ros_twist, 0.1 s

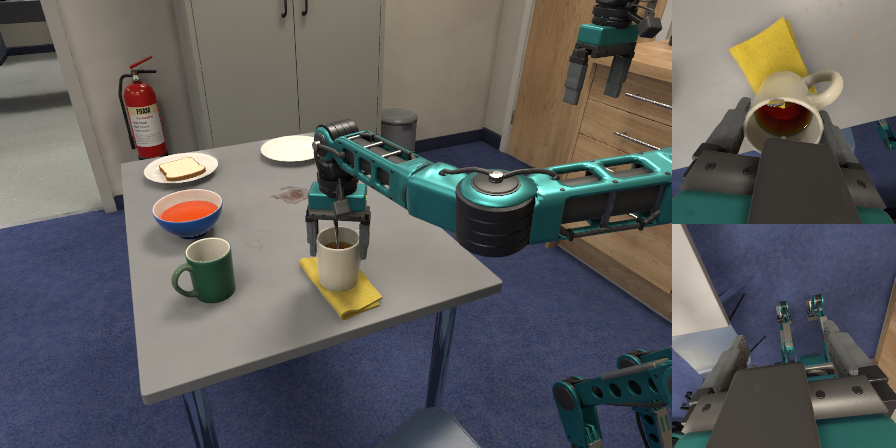R 403 74 1036, 0 0 -100, 0 -100 0, 94. L 420 593 814, 0 0 -100, -50 -87 0, 80. Camera -240 869 1307, 79 -32 -52, -39 -92 -1

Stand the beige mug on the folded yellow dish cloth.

right_twist: {linear: {x: 0.000, y: 0.000, z: 0.000}, angular: {x: 0.00, y: 0.00, z: 0.00}}
right_gripper: {position: 0.094}
left_twist: {linear: {x: 0.000, y: 0.000, z: -0.015}, angular: {x: 0.00, y: 0.00, z: 0.00}}
left_gripper: {position: 0.070}
